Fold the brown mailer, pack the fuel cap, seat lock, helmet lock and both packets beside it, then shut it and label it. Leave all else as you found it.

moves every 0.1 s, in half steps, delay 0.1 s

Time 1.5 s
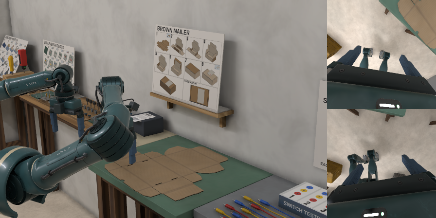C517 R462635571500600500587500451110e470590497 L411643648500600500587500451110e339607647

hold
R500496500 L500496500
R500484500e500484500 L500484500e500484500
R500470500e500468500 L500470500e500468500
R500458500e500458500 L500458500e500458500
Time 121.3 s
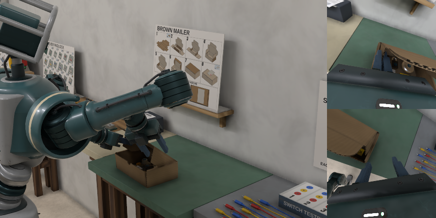C517 R493650620536588530593469481059e505572542 L465663678572543554562494422003e387613707

R514466528459454519500
R510458546462452522503
R507452558465452524500
R500454565470452524504
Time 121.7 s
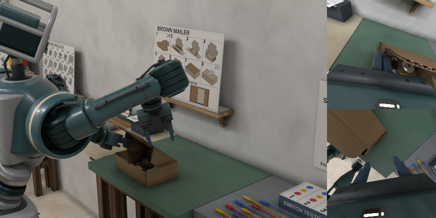C517 R496641629513598512596484522067e503568551 L465663678572543554562494422003e387613707

R488464567475456522500
R471478566483462514500
R451494566490472507500e477504582
R444504563497478501504e473500571
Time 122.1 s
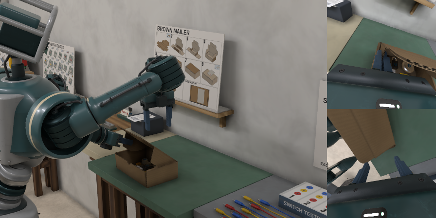C517 R491635642500600500588500547071e501570565 L465664678572543554562494422003e387613707

R445508559500482500500e474504563
R458518545502486501500e483512549
R476534524e492514527
R492532508 L499504502499498502514
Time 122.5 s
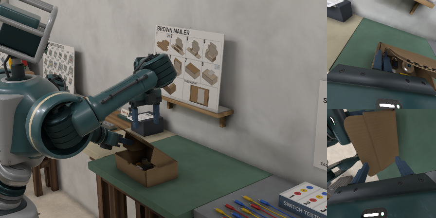C517 R481638653500600499581501558075e496571580 L465664678572543554562494422003e387613707

R499516502
hold
hold
hold
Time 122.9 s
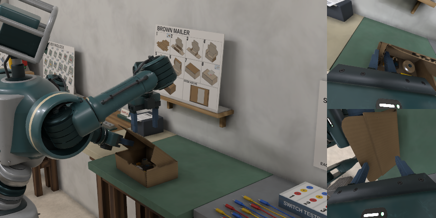C517 R480642653500600500582500558075e496572581 L465664678572544554563494422017e387614707

hold
L490490489
L467476470
L452472475495502507509
L452478500486508518500e446458522
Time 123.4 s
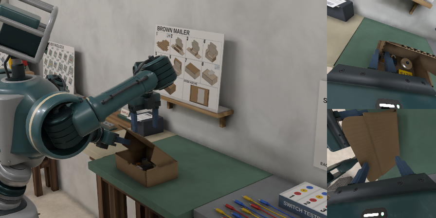C517 R480642653500600500582500558075e496572581 L459660674571546553562494422018e385613708

L459486528477512527517
L466494546472516534500
L473498556469518536511
L474498559469516536500
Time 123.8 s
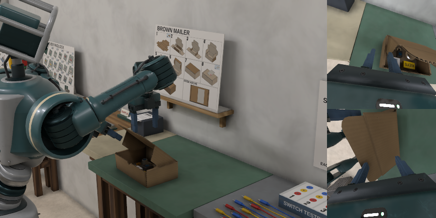C517 R480642653500600500582500558075e496572581 L451659683562571534555492417044e363600713

R497506497 L496500557467512536515
R491518491 L538504558465506535500e521460498
R485526489 L568506554465502535519e574466496
R486528487 L576506547464500537500e600486492
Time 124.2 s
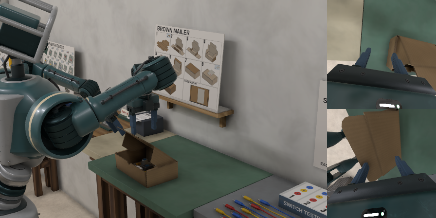C517 R478645652500600500582500558075e497573581 L458659695542590510553485417068e365591712

R485528489 L578504530465500535520e609504485
R487528490 L584506507469502530500e626514473
R488528493500498500500 L587506482473504527517e630518459
R488528493 L586508459477504523500
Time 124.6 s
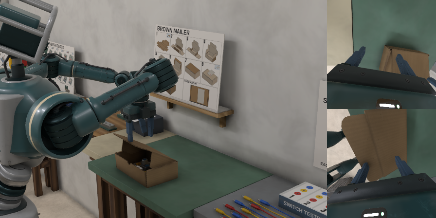C517 R476650650500600500582500558075e497574580 L473660698521597489556479420092e384593709

R490532493500500500507 L583512447481504518511
R493534495 L577516444484504517500
R497536497500500500516 L565524448485504513503
R501534498 L543542453490502507500
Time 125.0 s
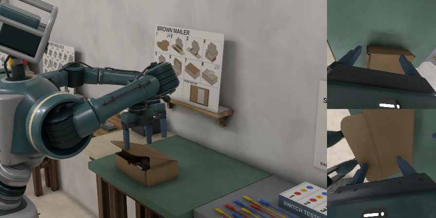C517 R474657649499600500581501558086e498577581 L491663686506596474556475421110e411599695

R500534500501500498511 L522556464497500503500
R502532501502500496500 L508558473
R502532501502500495509e497506507 L496550479e498518499
R504534502506500492500e496502509 L485532485e486504516
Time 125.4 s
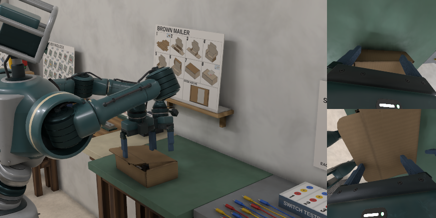C517 R474665648502600501582498558110e498581583 L495675678503596471556474421110e419608685

R502528501506498492500 L481514487
R502516501 L488504493
hold
hold
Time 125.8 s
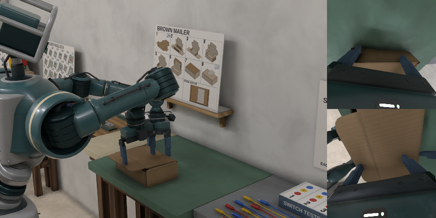C517 R474669649505600503581494558110e498582584 L492677676504596471556474422110e417608688

hold
R500506500507500490500
R498512499513502480500
R495518498518500475500
R495524498517500477500
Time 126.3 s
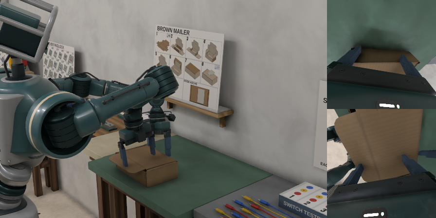C517 R474670648515598510580483557110e496578585 L492677676504596471556474422110e417608688

R495530498516500479500
R495532498515500480500
R491528496511500485500e483502523
R490520493507500490500
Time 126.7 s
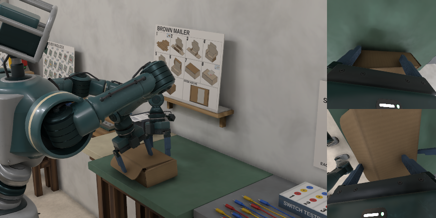C517 R472674648528594520576466555110e494578588 L492677676504596471556474422110e417608688

R498508499
R507502505500500500500
R513500510
R515498511500502500497
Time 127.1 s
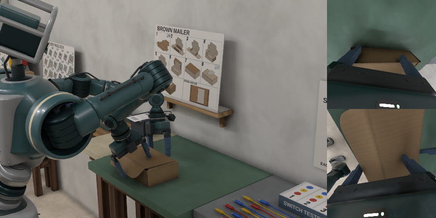C517 R472675647530593521575463555110e493578589 L492677676504596471556474422110e417608688

R520492513502502496500
R524484515505502493491
R526480516
R523482512500502500490
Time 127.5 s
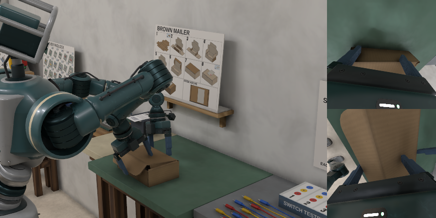C517 R475673649533592523574460554102e493576589 L493677677505596472557474422110e417608688

R519480511
R515482506496502505490
R515480506
R511484505498500505490
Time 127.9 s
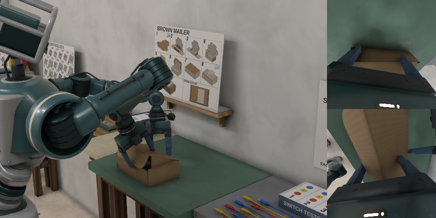C517 R477668651532592522575461554088e494574586 L493677677505596472558474422110e417608688

R517484512500500500490e500490496
R520494513502502496490e497494503
R517502510496502505490e503506499
R515508506488502517500e511518494
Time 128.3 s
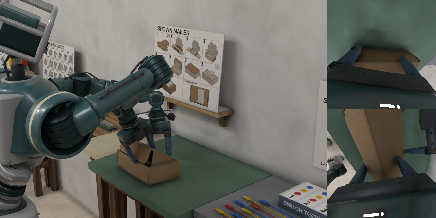C517 R479666652531593521575463555080e494573586 L493677677506596472558474423110e417608688

R509514504483502523500
R501524498481502529500
R496532494476502535500
R491534491474502539490
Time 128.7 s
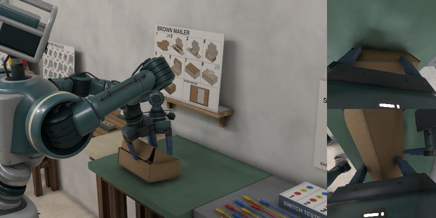C517 R480665653519597513579477557078e496578585 L493677677506596472558474423110e417607688

R492512494488502521503
R485500489502500501500
R502500501500500500500 L500500500500500500500
L503498503
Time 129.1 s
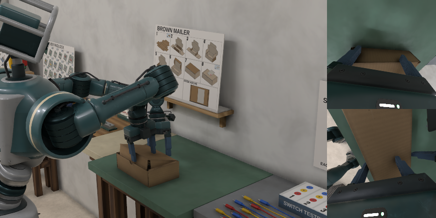C517 R478668651510599507580487558075e497579585 L492677676504596471557474422110e417608688

hold
hold
L498500499500500500500
R495498498501500498500
